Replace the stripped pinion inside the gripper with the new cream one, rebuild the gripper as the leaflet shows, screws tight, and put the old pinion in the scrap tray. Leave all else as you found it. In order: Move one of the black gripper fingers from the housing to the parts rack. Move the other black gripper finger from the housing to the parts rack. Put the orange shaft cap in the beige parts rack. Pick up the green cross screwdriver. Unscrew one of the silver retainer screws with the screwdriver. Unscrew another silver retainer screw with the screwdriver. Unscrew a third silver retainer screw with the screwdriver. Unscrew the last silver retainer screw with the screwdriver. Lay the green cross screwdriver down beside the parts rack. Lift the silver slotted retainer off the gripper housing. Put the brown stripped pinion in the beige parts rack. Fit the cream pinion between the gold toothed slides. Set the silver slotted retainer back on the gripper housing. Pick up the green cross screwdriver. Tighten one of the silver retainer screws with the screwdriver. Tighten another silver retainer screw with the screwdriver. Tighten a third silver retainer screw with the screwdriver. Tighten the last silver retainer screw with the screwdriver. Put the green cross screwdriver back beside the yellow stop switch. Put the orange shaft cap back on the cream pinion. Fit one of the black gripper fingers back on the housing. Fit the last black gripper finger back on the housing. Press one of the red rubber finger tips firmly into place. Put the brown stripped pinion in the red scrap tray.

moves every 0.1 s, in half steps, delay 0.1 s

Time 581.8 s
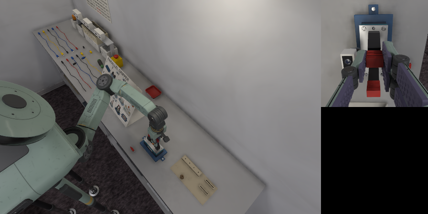C554 R501735363500600500423500437021e434687422

R500508500
R500516500
R500518500
R500518500
R500518500
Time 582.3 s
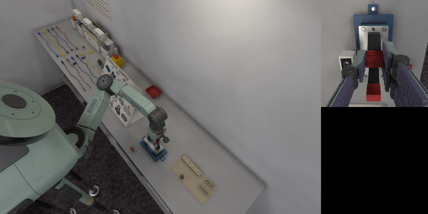C554 R501737363500600500423500437021e434688422

R500524500
R500526500
hold
hold
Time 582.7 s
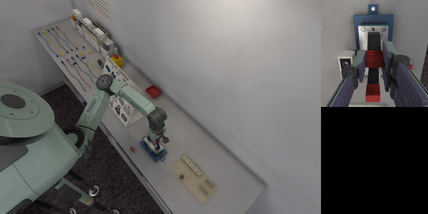C554 R501737363500600500423500437021e434688422

R502520501
R502512501
R500504500
R500498500
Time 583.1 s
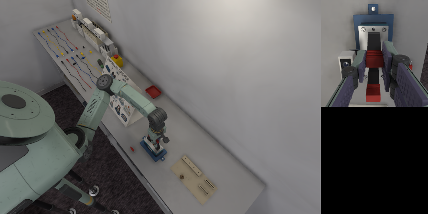C554 R501737363500600500423500437021e434688422

hold
hold
hold
R500502500500500500511
hold
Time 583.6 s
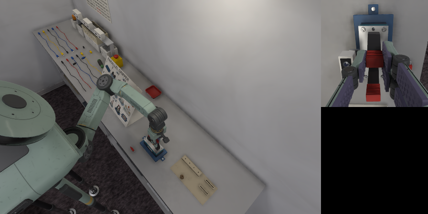C554 R501737363500600500423500437021e434688422

hold
hold
hold
hold
R500482500
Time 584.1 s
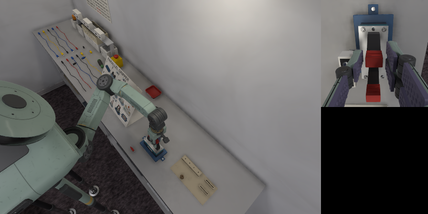C554 R501737363500600500423500437032e434688422

R501466498
R506464495
R515472486
R533478467
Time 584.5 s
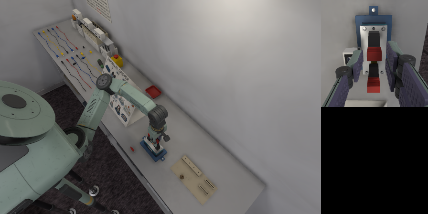C554 R502731362500600500423500437032e434685421

R553482447500498500497
R568490431
R577496422501498498496
R578498421
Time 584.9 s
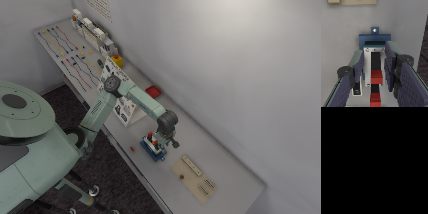C554 R513728351499600500423499436028e447682413

R578500421
R575508425
R574516427
R563528439500498497500
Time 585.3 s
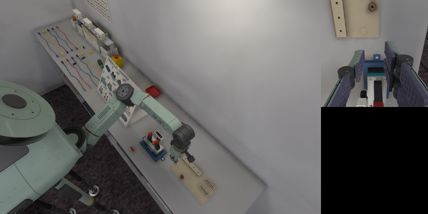C554 R529728334499600500423500436028e464680399

R547538455500498497497
R531552470498498499497
R521562481500500500497
R510574493
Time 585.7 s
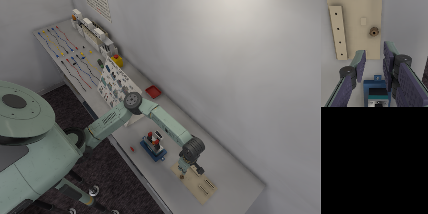C554 R538737325499600500424499435025e474684389

R504580498
R500570500
R498554499
R499532502
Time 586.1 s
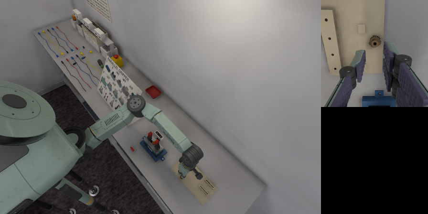C554 R539752325499600500424500435025e477691389

R499512502
hold
hold
R498516499
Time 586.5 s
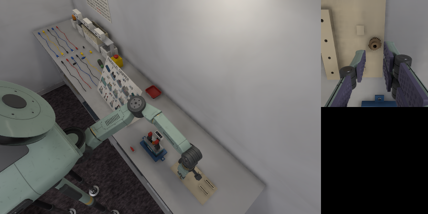C554 R539755325500600500424500435025e477693390

R497532500498500499500
R497544500
R499546502
R500542500
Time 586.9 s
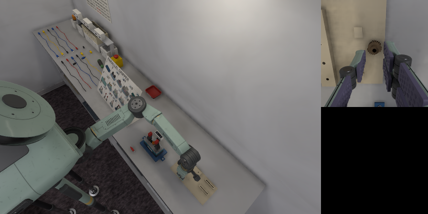C554 R539762325500600500424500435025e477696391

R500532500
R500518500
hold
R500500500
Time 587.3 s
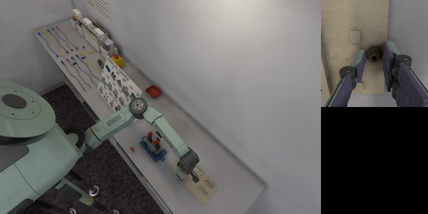C554 R539767325500600500424500435025e478699391

hold
R500500500500500500475
hold
hold
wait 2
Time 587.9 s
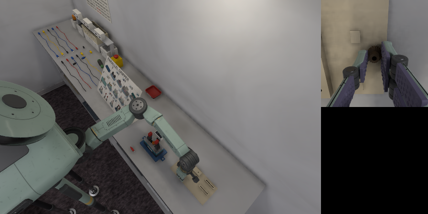C554 R539767325500600500424500435015e478699391

hold
hold
hold
hold
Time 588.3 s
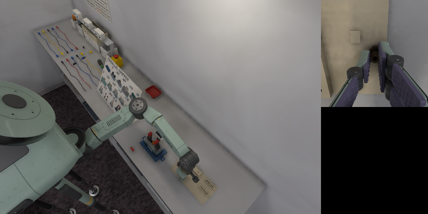C554 R539767325500600500424500435010e478699391

hold
R500476500
R500450500
R500422500
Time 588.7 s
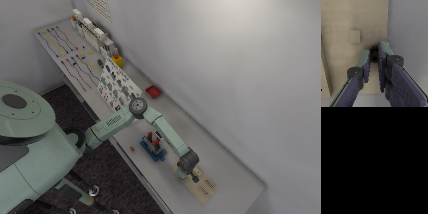C554 R539766325500600500424500435010e477698391

R500408500
R499404504
R495414511
R494424523
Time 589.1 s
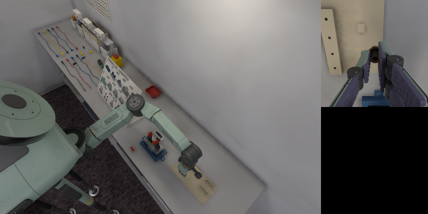C554 R538748325500600499424500435010e475690390

R490438535
R485454553
R482464568
R477478584
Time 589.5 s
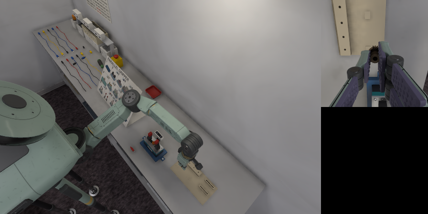C554 R536734332500600500424500435010e470684393

R473490594e450506557
R470498601
R469500606
R471500604
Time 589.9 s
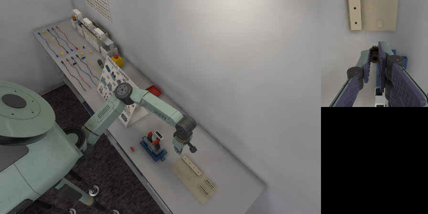C554 R531731351501600499424500435010e459684405

R471500604
R468500607
R469500606
R471500604
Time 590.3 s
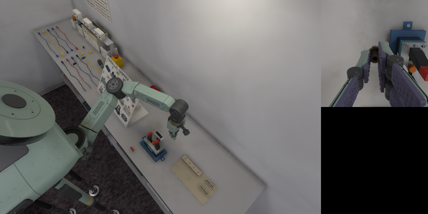C554 R525731374500600499424500435010e446686416

R471500604
R469500606
R471500604
R469502606
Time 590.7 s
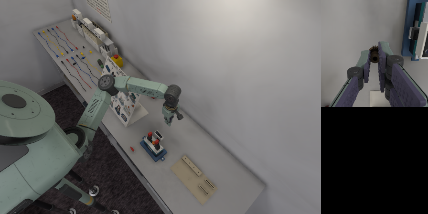C554 R519731395500600499424500435010e434688422

R469502606
R469500606
R471500604
R471500604
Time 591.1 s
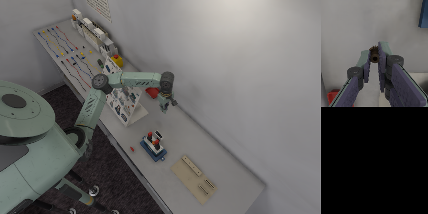C554 R512731418500600499424499435010e425691426

R471500604
R469500606
R469500606
R470500608
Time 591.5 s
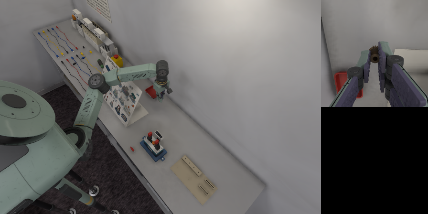C554 R506731440500600499424499435010e420692428

R469500606
R471502604
R472502602
R475506595
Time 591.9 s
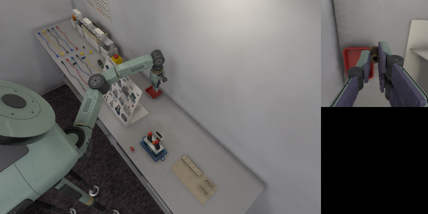C554 R500732462500600499424499435010e420693428

R478512580
R485516556
R494520530
R499526512
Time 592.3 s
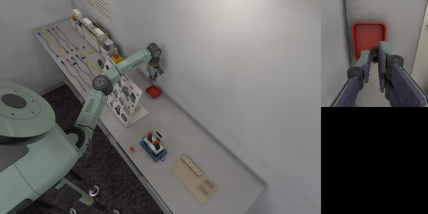C554 R495734479500600499424499435010e425695427

R502530501
R503520500
hold
R500500500
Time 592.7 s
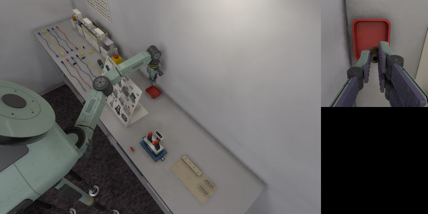C554 R495739480500600500424500435010e424697428

hold
hold
Re498484496
Re497466490
Re498454486
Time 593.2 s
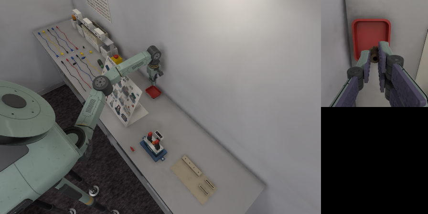C554 R495739480500600500424500435010e424696428

Re502454484
Re504458483
Re508458481
Re509460480
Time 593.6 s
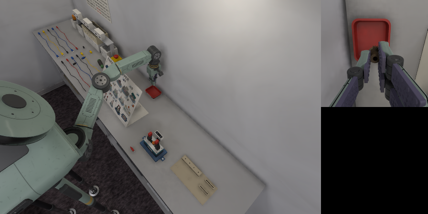C554 R495739480500600500424500435010e425687425

Re512462479
R500500500e515464479
Re519466477
Re519470477
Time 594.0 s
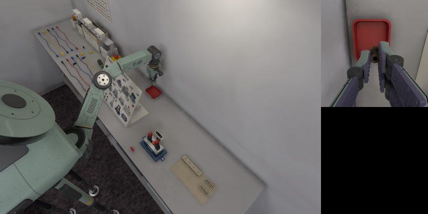C554 R495739480500600500424500435010e427679421

Re521474478
hold
R500498500e510490490
hold
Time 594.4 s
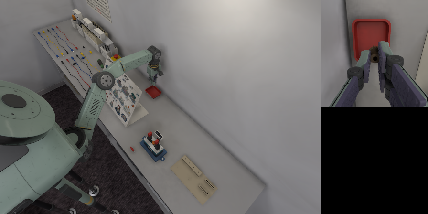C554 R495739480500600500424500435010e431674417

hold
hold
R499522502
R499542502e486520517
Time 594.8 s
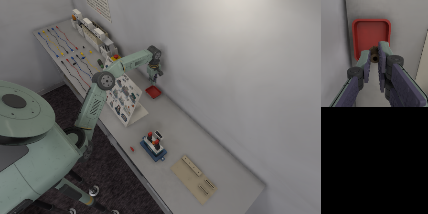C554 R495739480500600500424500435010e432673416

R498562503e477532525
R499568504e476540527
R498574503e478546528
R498570503e480544525
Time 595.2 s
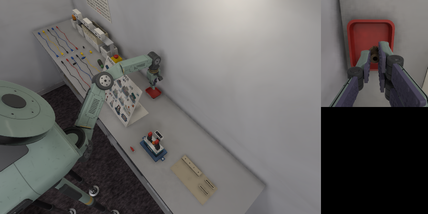C554 R495752481500600500424500435010e429680420

R499560502e482542522
R499544502e486534517
R500524500e491520509
hold
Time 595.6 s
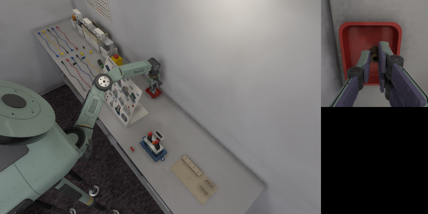C554 R494763481500600500424500435010e425688425

hold
hold
Re505494496
Re513480489
Re519472484
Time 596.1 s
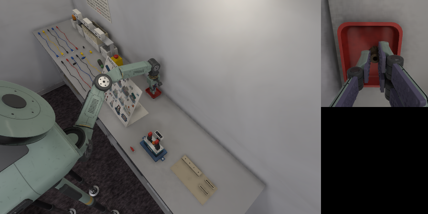C554 R494764481500600500424500435010e425689425

Re522472483
Re523474482
Re525474481
Re525478481
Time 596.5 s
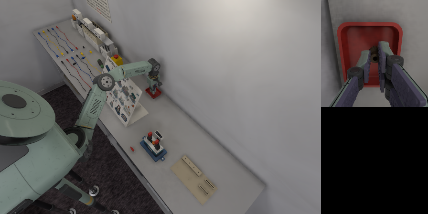C554 R495764481500600500424500435010e429683422

hold
hold
R499500502
hold
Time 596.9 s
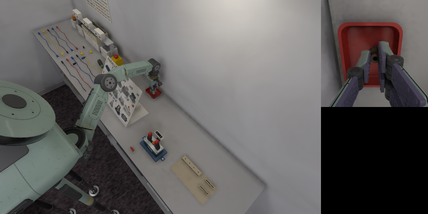C554 R495764481500600500424500435010e433680419

hold
R501516498
R503528500
R503524500e494514508
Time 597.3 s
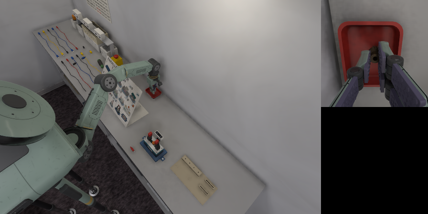C554 R495764481500600500424500435010e433681420

hold
hold
hold
R500500500500500500516
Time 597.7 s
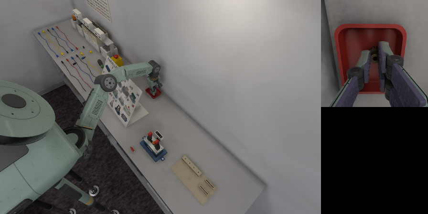C554 R495767481500600500424500435010e432683421

hold
hold
hold
hold
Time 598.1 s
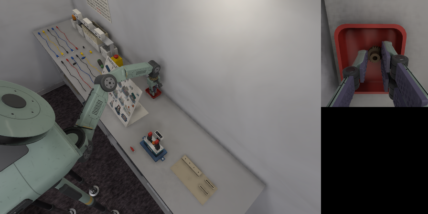C554 R495767481500600500424500435023e432683421

hold
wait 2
R500482500
R500460500e487494501
R500434500e479492502
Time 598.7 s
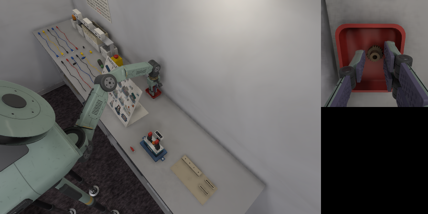C554 R495765481500600500424500435026e432682421

R500424497500500500509e479492502
R503416490e480484498
R503418478500500500522e480482498
R505416465e475478497
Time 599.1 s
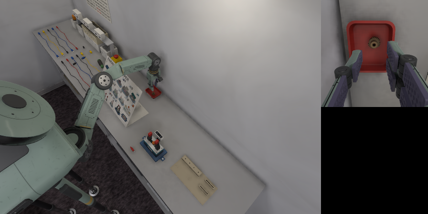C554 R495749480500600500424500435038e427680421

R507418456499500502521e474484499
R508422457e480488498
R507428459500500500516e484490498
R506444467e488496499
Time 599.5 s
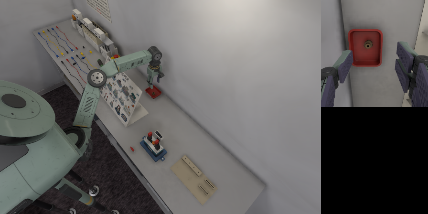C554 R496732471500600501424500435065e422676420

R505462476e496502502
R504482488497500500500e500504503
R501494496
hold
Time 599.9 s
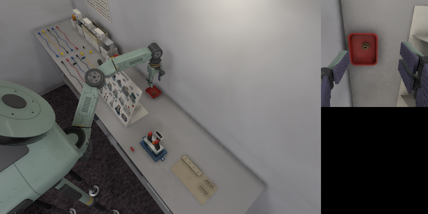C554 R497725467500600500424500435070e420675420

hold
hold
hold
hold
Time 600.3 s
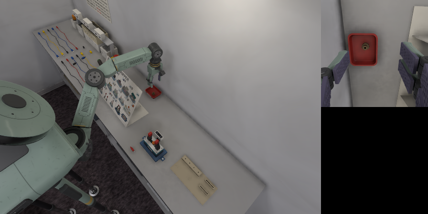C554 R497725467500600500424500435070e421675420

hold
hold
hold
hold
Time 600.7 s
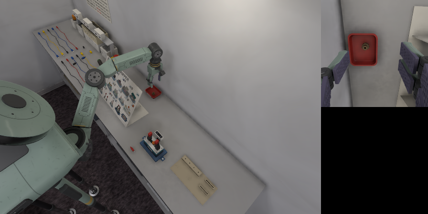C554 R497725467500600500424500435070e421675420

done
